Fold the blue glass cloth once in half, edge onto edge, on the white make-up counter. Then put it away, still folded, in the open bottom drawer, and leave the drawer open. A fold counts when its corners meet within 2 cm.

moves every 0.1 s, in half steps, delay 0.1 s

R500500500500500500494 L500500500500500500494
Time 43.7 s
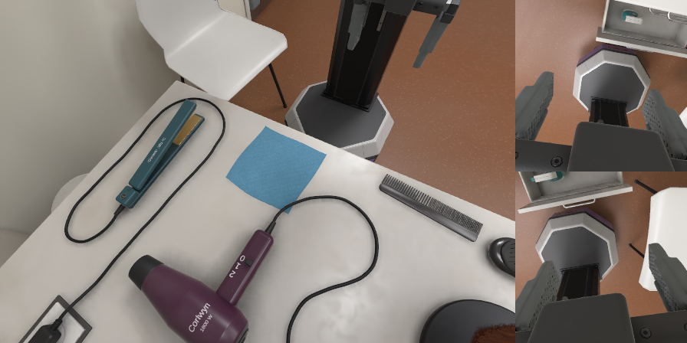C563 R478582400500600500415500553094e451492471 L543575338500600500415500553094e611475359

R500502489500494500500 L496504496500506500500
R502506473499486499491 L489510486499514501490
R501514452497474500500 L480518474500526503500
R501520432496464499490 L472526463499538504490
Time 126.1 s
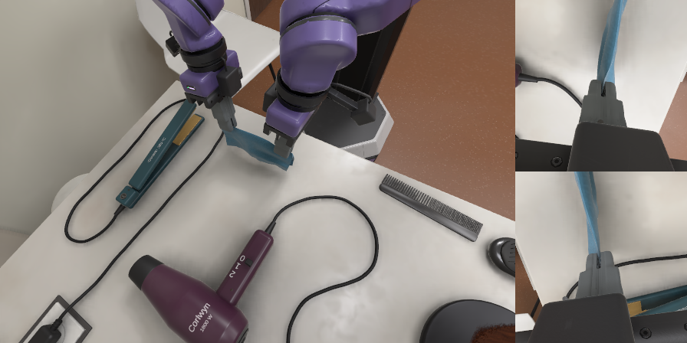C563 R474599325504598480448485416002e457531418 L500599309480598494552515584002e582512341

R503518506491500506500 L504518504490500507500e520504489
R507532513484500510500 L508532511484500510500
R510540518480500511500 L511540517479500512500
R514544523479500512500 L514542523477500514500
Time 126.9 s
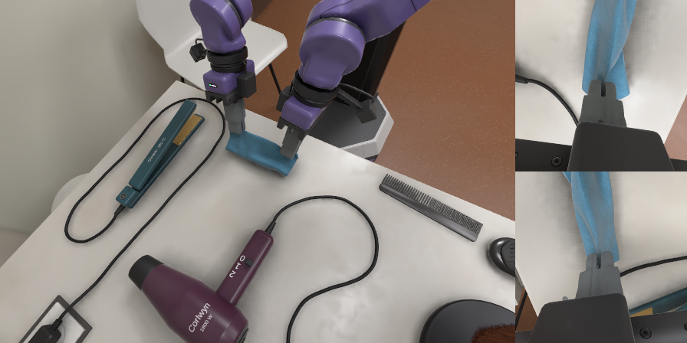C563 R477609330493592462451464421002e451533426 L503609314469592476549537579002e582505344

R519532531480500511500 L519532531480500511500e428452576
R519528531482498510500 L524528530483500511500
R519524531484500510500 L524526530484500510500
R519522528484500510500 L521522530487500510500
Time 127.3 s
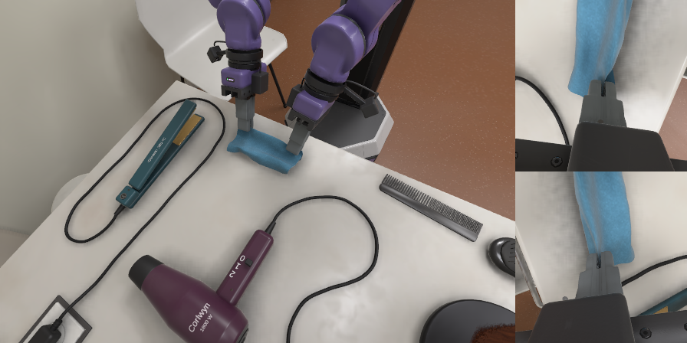C563 R480614335487587453454453425002e449534428 L506614319464587467546548575002e574500353

R514516520 L511514520489500508500
L504506510
hold
hold
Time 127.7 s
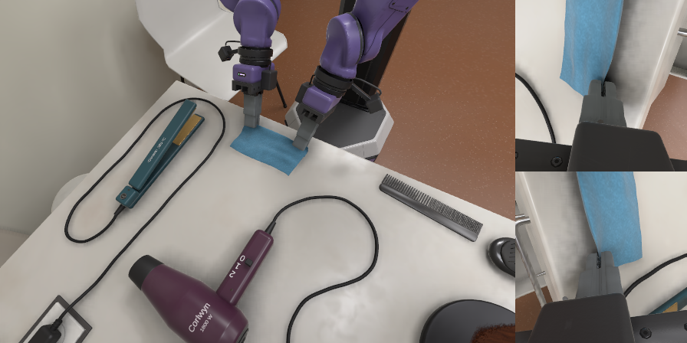C563 R483617339484583447456446428002e448536430 L509617323460583461544554572002e577502349

hold
hold
R501496499500500500513 L500496500501500501513
R500492500 L500492500
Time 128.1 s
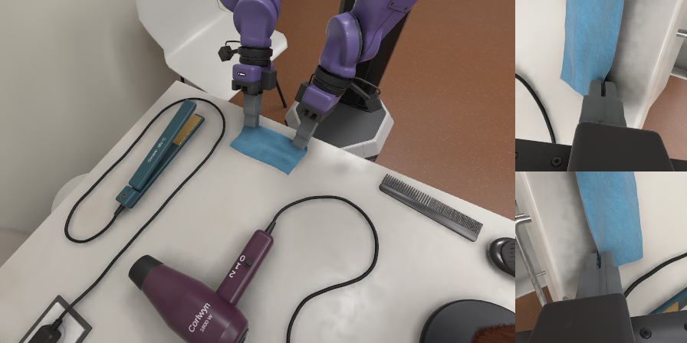C563 R483617339484583447456446428002e448536430 L508617323460583461544555571002e577502348

R501490501 L501490501500500500500
R501488504 L503486503
R504474510500502500500 L510474507
R504460516500508497506 L520456512501500499503e514454523
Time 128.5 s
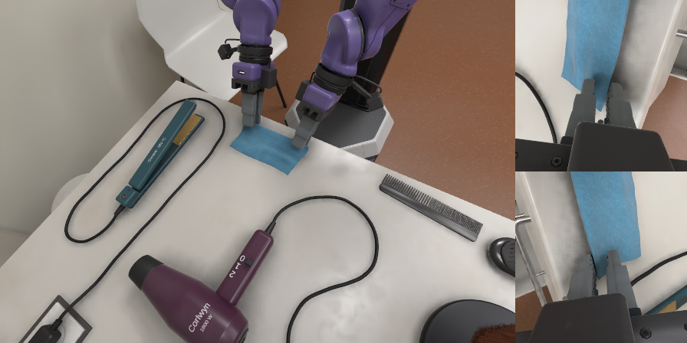C563 R483616339484583447456446428015e447535430 L509616323460583461544554572015e578501349

R506458514503518494500 L545444515509496497500e525432534
R504464507506530489500 L565440512516490496500e529418547
R504478499506532489500 L573454509518488493500e523426550
R501486493506528489500 L571470506518488493500e511440551
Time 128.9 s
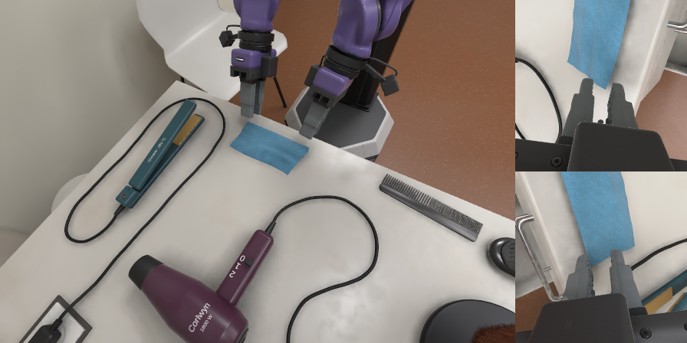C563 R484609341481585450446449433021e447531430 L516607325462585464542550575018e583488355

R500494494506522492500 L564484505518490493500e494454557
R499494496506522492505 L562488506518490493500e490460555
R499494496504526490500 L572490505520488492500e537474509
R500492492506532489500 L592492508523486492500e604490454
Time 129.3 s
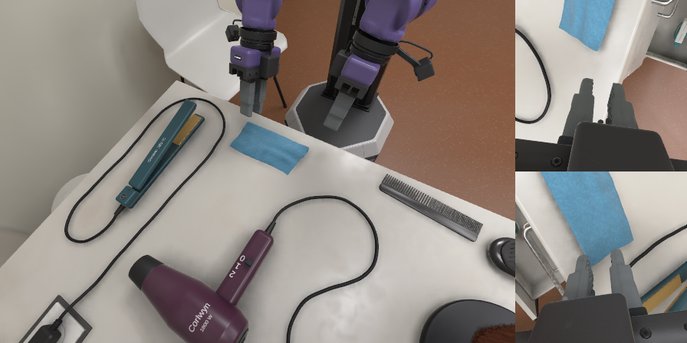C563 R483608340480587456434455440026e449530428 L527603326468590471539540583018e584481363

R502492487507538487503 L613498513528484489500
R502492484510542485500 L627504516533484488500
R502492484509544483500e520496475 L620504517531484489500
R499494487509546483500e520500475 L599502518527486490500
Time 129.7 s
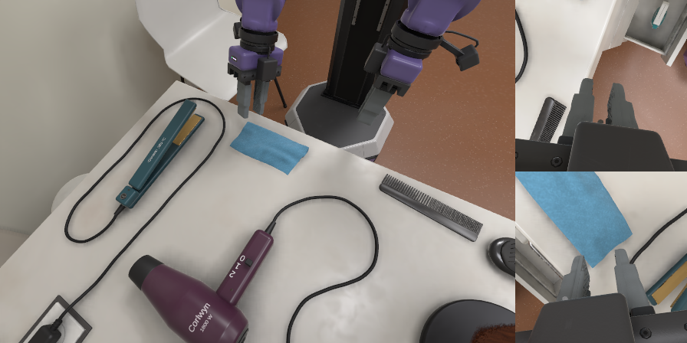C563 R484607339478590463421461452029e451529425 L543602327474595481534527590018e603482353

R497494489509546483505e522502473 L568500515518490493500
R499496487509546483500e523502472 L538500507
R499498487509546483503 L517502503506498497500
R499500487509546483500 L506502500
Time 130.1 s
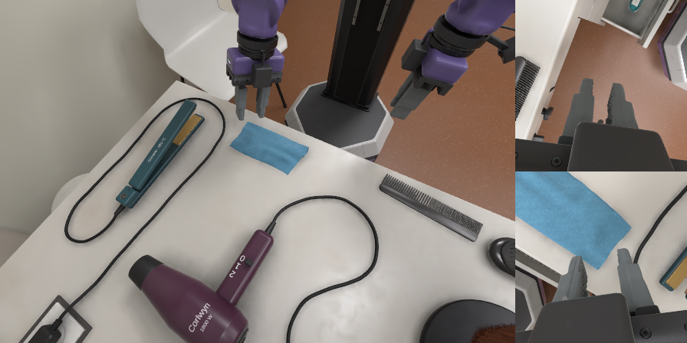C563 R483606336479594474408472474034e455529420 L556603330479597491529515595018e620485349

R499500487507546482500
R499500487507546482500 L500500500
R500502486509546483505
R500504486509546483500e523512478
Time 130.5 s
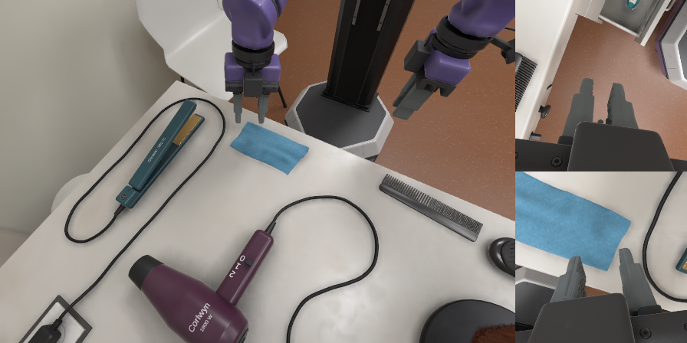C563 R483606334483597484402482499037e459529416 L557603330479598492528513595018e621485348

R500506486509546483503
R500506486509546483500
R497504486509546483500
R499506487509544483500
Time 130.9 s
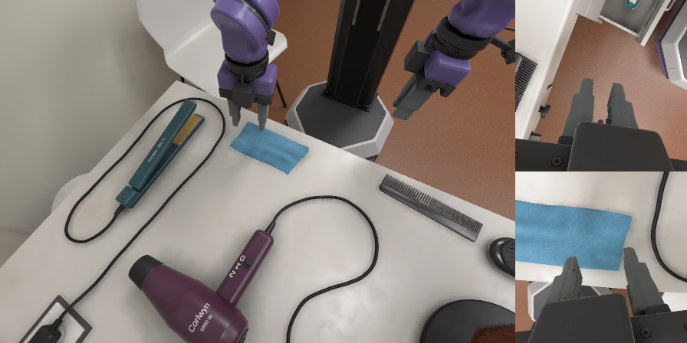C563 R483607332489599493403492525045e463531413 L557603330479598492528513595018e621486349

R499506487507540485504
R500506489506534486500
R499502493504524490500
R500500497
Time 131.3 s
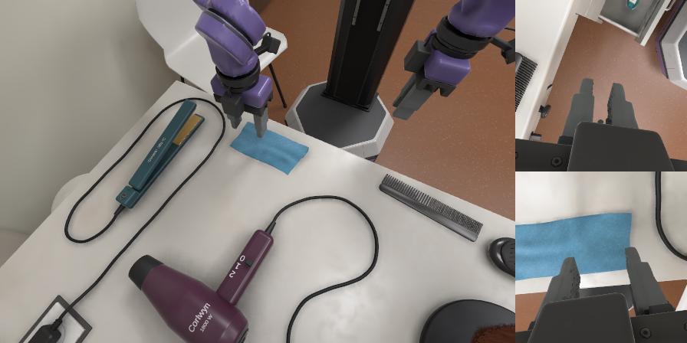C563 R483608330498600499412498547049e466532410 L557603330479598492528513595018e621486349

hold
R500500500500502500500
hold
hold
L477500491504504507500
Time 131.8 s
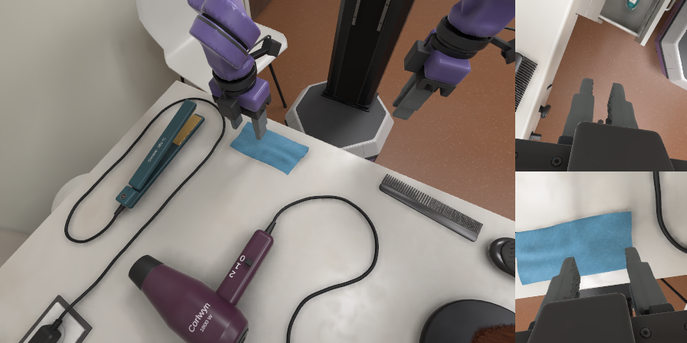C563 R483608329500600500415500552049e467533409 L557603330479598492528513595018e621486349

L451500481510508513504
L420500469517514523500
L399502459522516531503
L386502455525518537500
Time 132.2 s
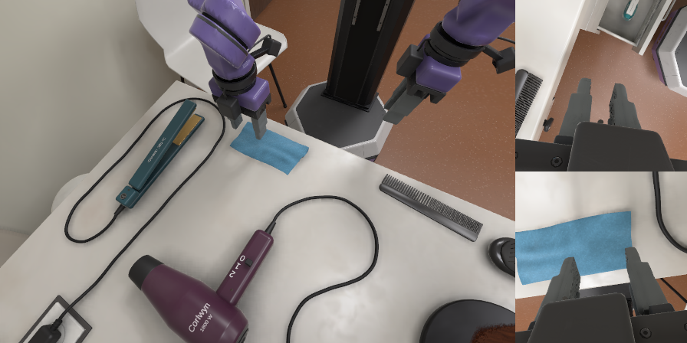C563 R483608329500600500415500552049e467533409 L548603327471596500533510594025e625496341

L382506453526520538503
L380514461526520538500
L380524466526520538500
L381534476526520538500
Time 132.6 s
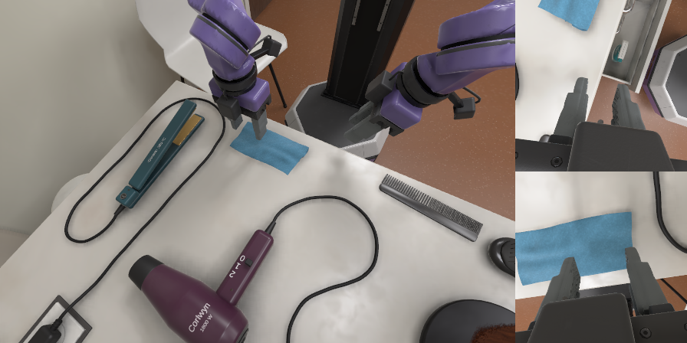C563 R483608329500600500415500552049e467533409 L531604320456588516541504591028e624512334

L387542482525518537504
L404542488521514533500
L424534491515510527500
L453520495510506518500
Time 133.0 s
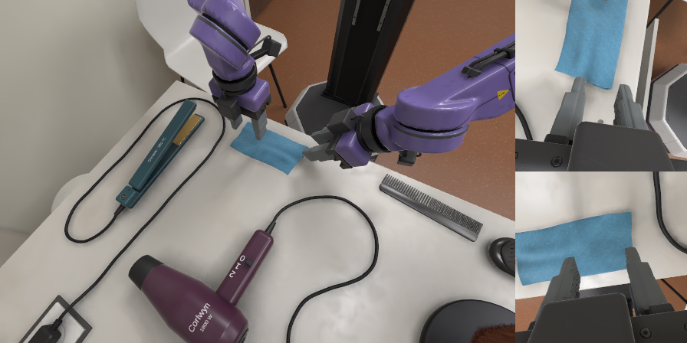C563 R483608329500600500415500552049e467533409 L512610316442574534550500586032e613533330

hold
hold
L496500501
hold
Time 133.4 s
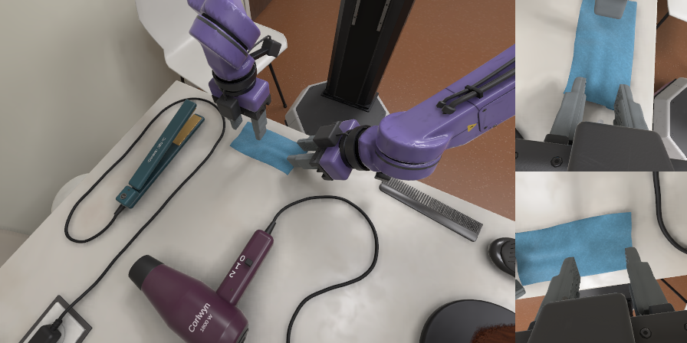C563 R483608329500600500415500552049e467533409 L507613316438568539553500585032e608540330

hold
R501500504497492503500e491502506 L503498506492498497500
R501500507496482507497 L507496510484496496497
R503500514494472511500 L510492516473494493500
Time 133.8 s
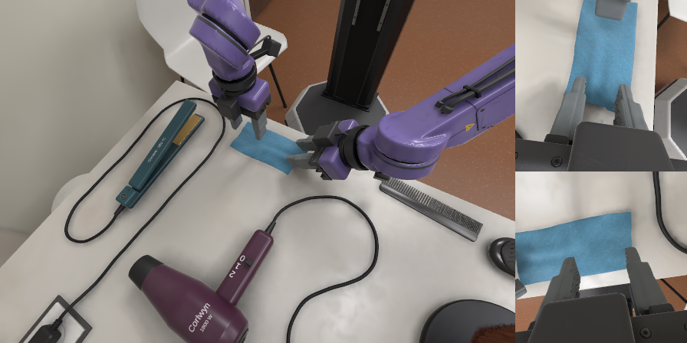C563 R483608329499600500414499551049e466533410 L506613316438569537552501585032e609538330

R503498517493464515500 L511490520465492490500
R503498520491458517500e476492518 L511488523461490488500
R503498520491456517495 L512488524458490488500
R503500520493456518500 L511490526458490488500
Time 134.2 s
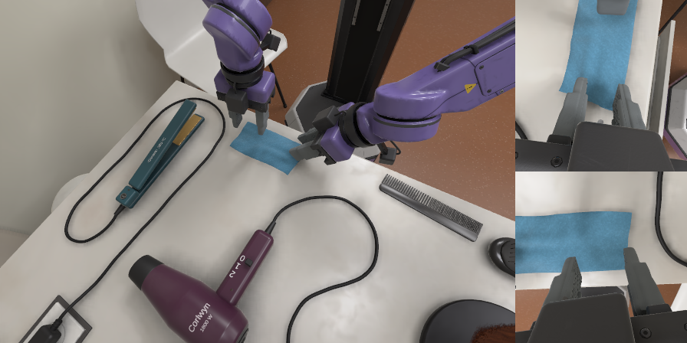C563 R483608332492600495406494535046e464531412 L508612319440577522549513586029e610529330

R503500520491456520500 L511492526458490488500
R503500520491456520500 L511498523458490488497
R503500520490456518496 L513502519459490487500
R503502520491456517500e477500522 L511508514458490485500
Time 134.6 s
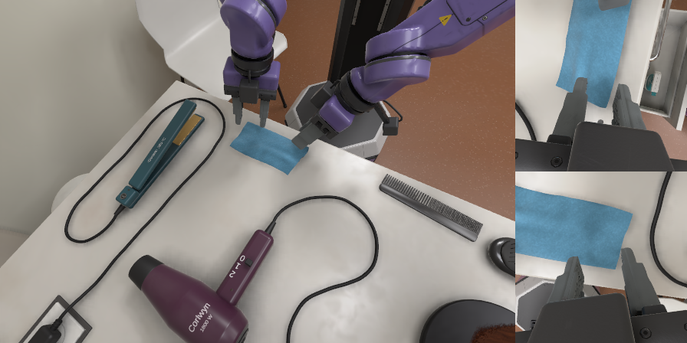C563 R484608335484598487402485510041e460529415 L509611323445583499546531583029e599507337

R501502518491458517500 L510510507459488487496
R501500513494470511500 L507506501469492491500e366466637
L503502497482494496500e440490564
R501500501500496503500 Le496500504
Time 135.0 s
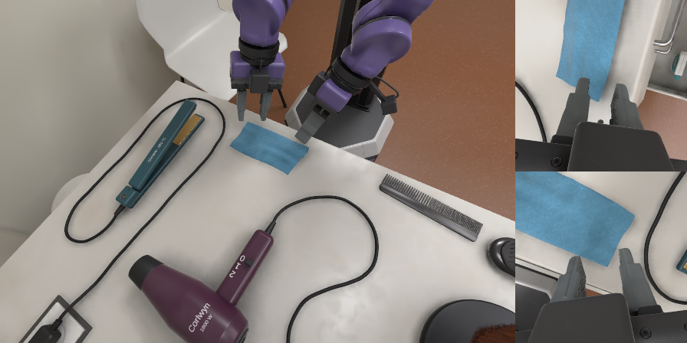C563 R484608338479595478404476488037e456529419 L511612325451584477544546577025e571492361

Le519504476
R501502499 Le524504471
Le526504472
Le526506472
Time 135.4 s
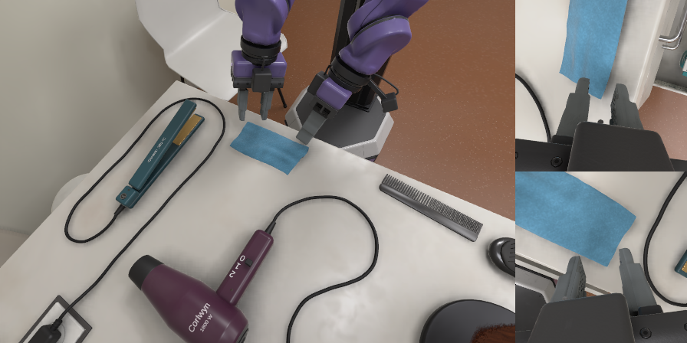C563 R484608338478595477404474486037e456529419 L512612325452584474543548576025e572492361

hold
Le524506473
Le527508471
R500500500500498500497 L501502501499500501500
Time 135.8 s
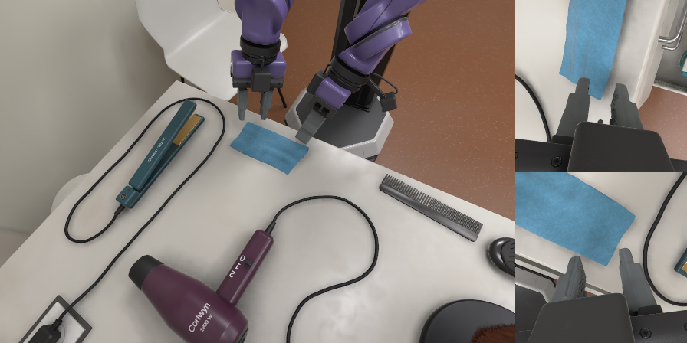C563 R484608338478595477404474486037e456529419 L511612325452584474543548576025e575493357

R501502504497486506500 L500508503489498497500e496506499
R501502510494474511500 L500516506477496494500
R501504513493462515500 L501518507472494491500
R501506516491458517497 L503516509473494493500
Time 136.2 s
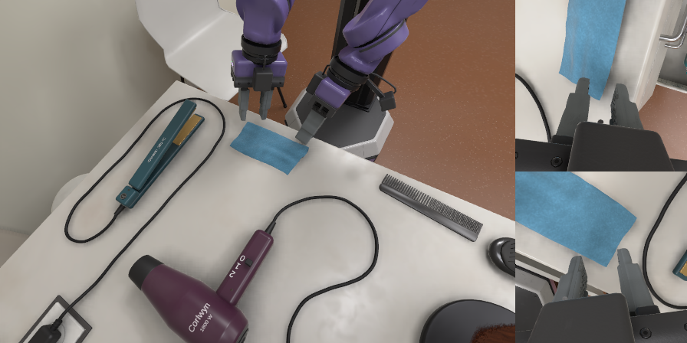C563 R484608339477594474407471478034e455529421 L511614325454583467543553573025e573495357

R501508513490456518500e481508521 L501510504482496496500
R503510511490456518500e478508527 L501504501
R503514509491456520500e480510525
R503516509493456518496e483514522
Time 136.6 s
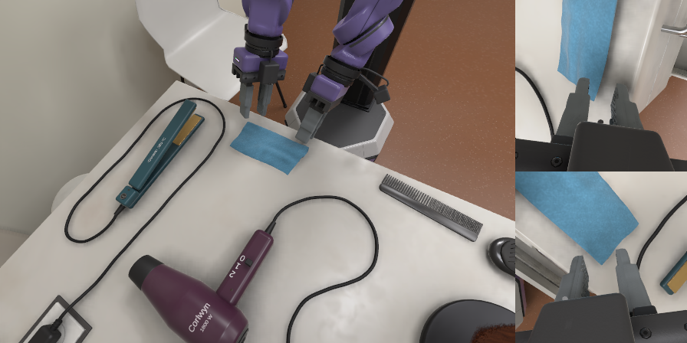C563 R484609341475590464417461460031e452529424 L511615326457580458543559569025e568495361

R501516507493456518500
R501516507491456517500
R501518507490456518500
R503518506490458518497
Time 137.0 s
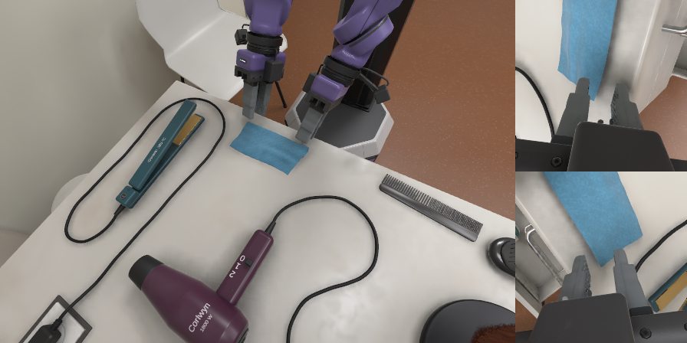C563 R485612342477585454435451443027e449531427 L512615326457580458543559569025e568495361

R503516506493464515500
R501512504494472511500
R500506503496482507500
hold
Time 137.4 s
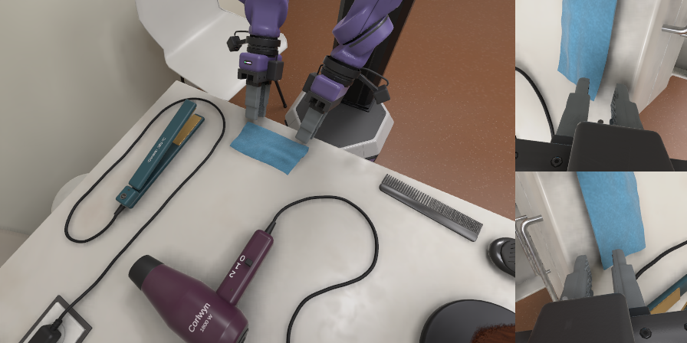C563 R485615343480581445454443433024e448532430 L512615326457580458543559569025e568495361

hold
hold
R500502497507500496500 L499504496506498494500
R497506494514500492500 L496506493511498492500
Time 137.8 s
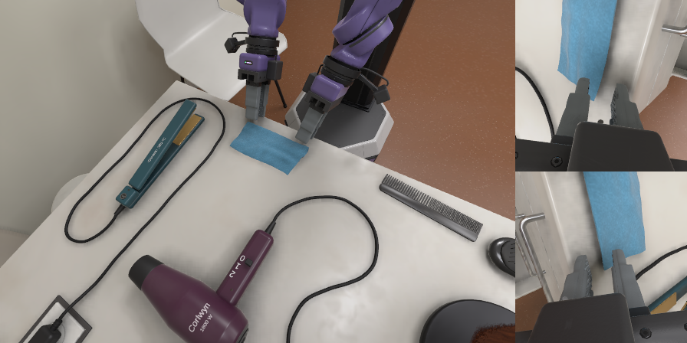C563 R485615343481580443457441432024e447533431 L512615326457580458543559569025e568495361

R494508491523500486500e507492487 L493508490517500489500e489500514
R493510490528500483500e510492485 L493510487521500488500e480506520
R493510490530500482500e511492483 L492508486520500489500
R496508490530500482500e511496483 L490506484514500492500
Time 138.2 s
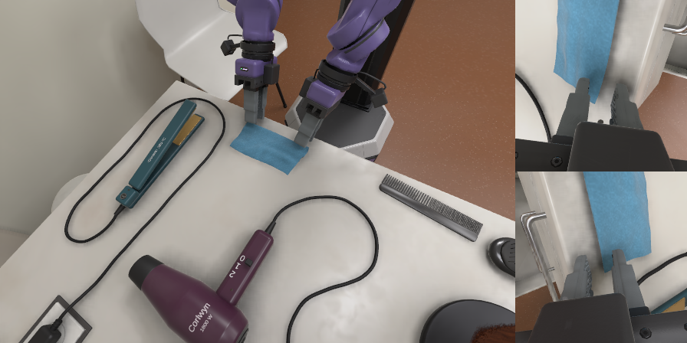C563 R484617342487588454453454425024e449531428 L511617324463586466546549574025e565496365

R496506490523500486500 L489502486
R494504489517500489500 L492500486503500497493
R493504487 L494502491
R492500486504500496494 L500502500500500500494
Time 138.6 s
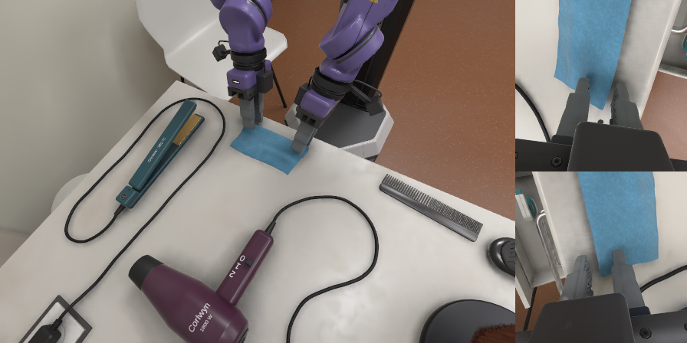C563 R483618340494594465450467420024e450531426 L509617322465589470547544576018e563497367

R494500491 L501504504
R499500499500500500494 L504504507500500500496
R503502506 L504504507
R504502507499500501496 L504504507500500500495
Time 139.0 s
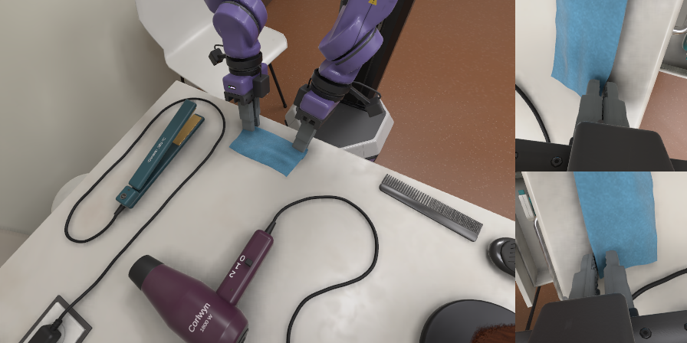C563 R482618339496594467450470419012e451532425 L509618322465589470547544576006e562498367

R504502507 L504502507
R504502507500500500495 L506502506
R504502507 L504502504
R504504507
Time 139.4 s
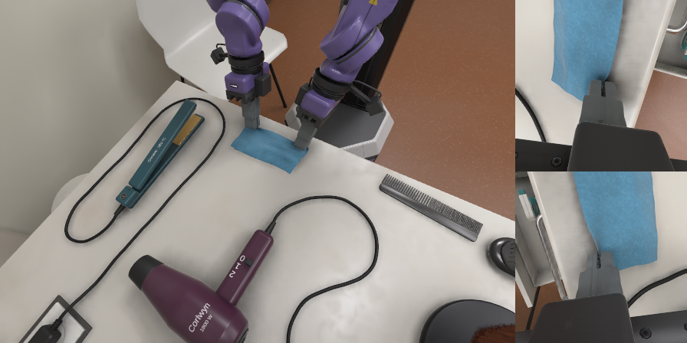C563 R483619340495594467450469419002e451532426 L510618323465589470547544576002e563497366

hold
hold
hold
hold
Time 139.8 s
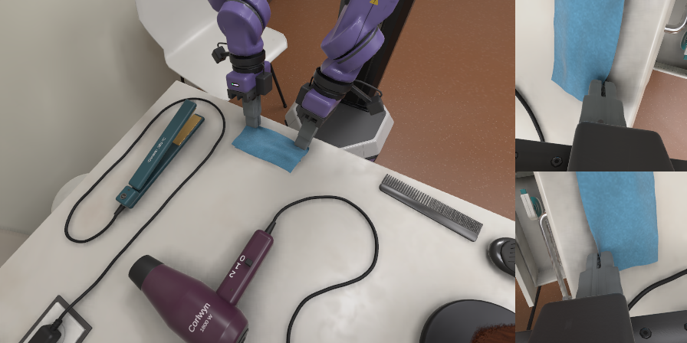C563 R484619340496594467450469419002e450531426 L510619324465589470547544576002e563497366

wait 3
Le497500506
hold
R499496499 L500494497501500499500
R494478491501500499500 L496476490507500496500e507488501
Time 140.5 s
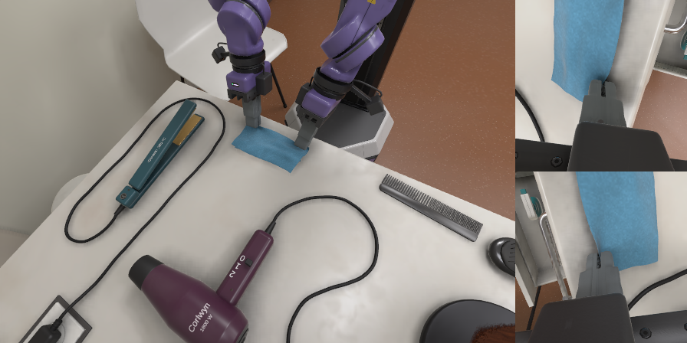C563 R484619340496594467450469419002e450531426 L510619324465589470547544576002e563497366

R490458484503500497500 L490458482513500493500
R486442477 L488444476516500490500
R485436473504500499500 L486438472517500489500
R482436467504500499500e507482493 L482440470517500489500
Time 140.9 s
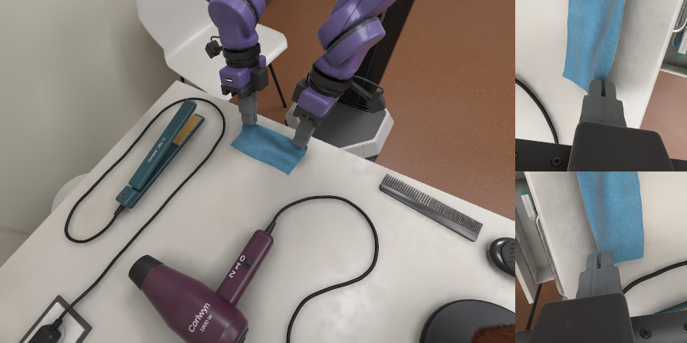C563 R482611337497595468450471419002e451528426 L508611321469593478550535579002e565494366

R478440463506500497500e510492487 L479442464516500490500
R474448456504500496500 L474448459511500492500
R471454453504500496500 L471454453510500493500
R468460450506500497500 L468458450509500494500
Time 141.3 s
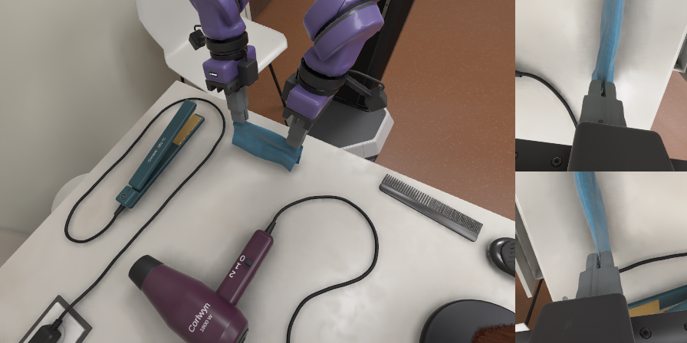C563 R477601331499596471449475418002e453527423 L504601314474596485551527582002e567495364

R468464447 L468466447
R468476447504500499500 L468474447504500499500
R471486450 L471486450
R474496456 L472496454
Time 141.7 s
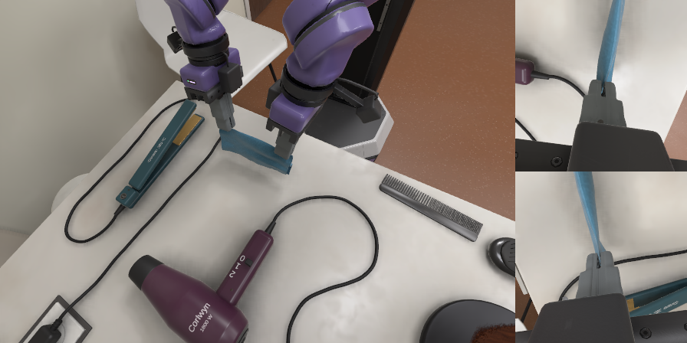C563 R473597323500597474449477417002e456527419 L499597306476596488552523582002e566499360

R479502464 L478504463
R485504479 L486504477
hold
R499500499
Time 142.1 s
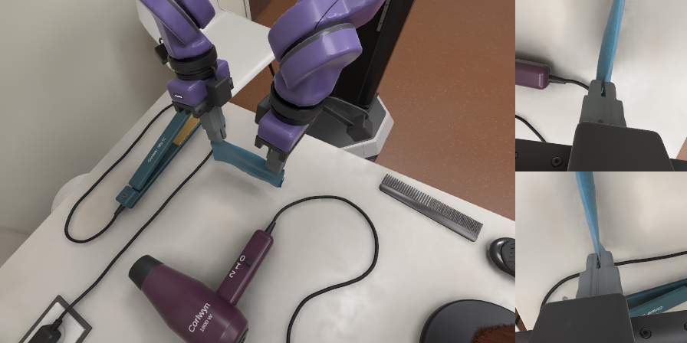C563 R469597317500597474449478417002e461529414 L496597300476596489552523583002e565506357

hold
hold
hold
hold
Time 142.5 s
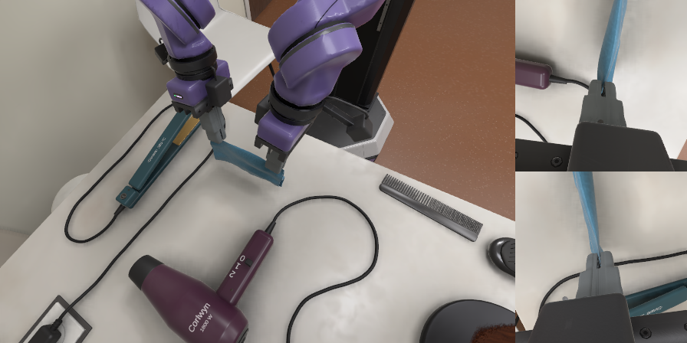C563 R469597317500596474449477417002e461529414 L496597300476596488552523583002e565506357

hold
hold
hold
hold
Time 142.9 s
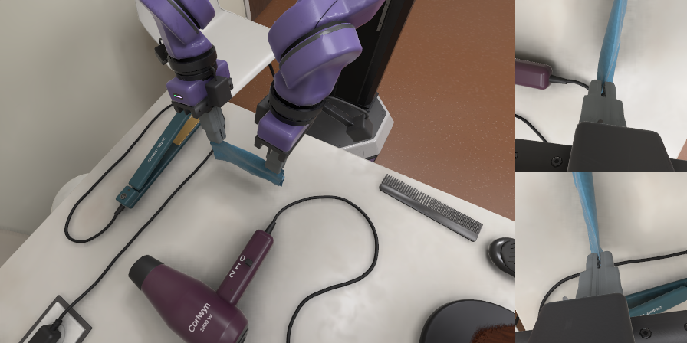C563 R469597317500596474449477417002e461529414 L496597300476596488552523583002e565506357

hold
hold
hold
hold
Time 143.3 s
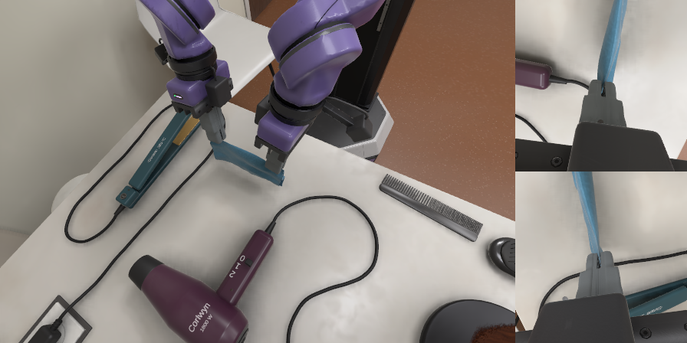C563 R469597317500596474449477417002e461529414 L496597300476596488552523583002e565506357

Le516502482
Le529506466
L499500501e539512457
Le540516455
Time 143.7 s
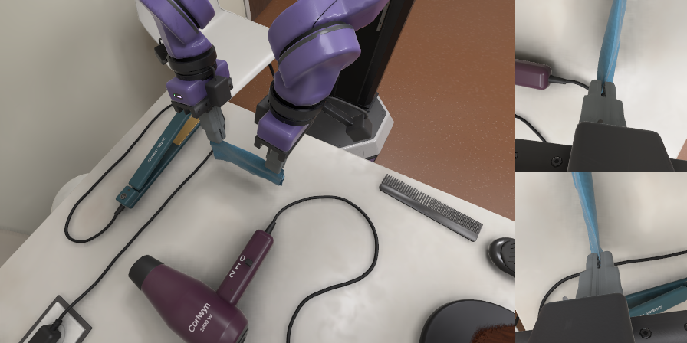C563 R469597317500596474449477417002e461529414 L496597301476596488552523582002e567507355

Le541520457
Le540524458
Le539530459
Le537536461
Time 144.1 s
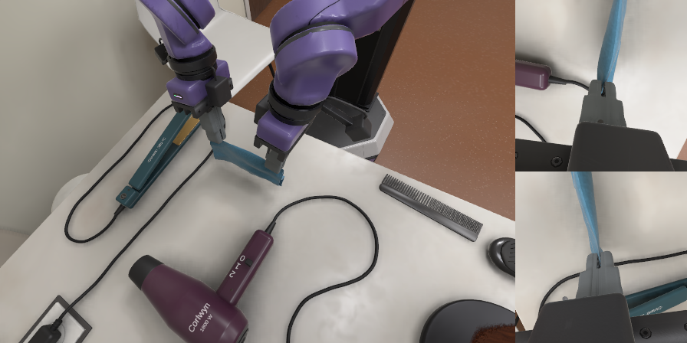C563 R469597317500596474449477417002e461529414 L495597301476596488552523582002e574510347

Le537544461
R501504501 L501504499e534544466
R504520507496500501500e490512507 L504520504496498501500e527530476
R508536514494500503500 L510536513493500504500
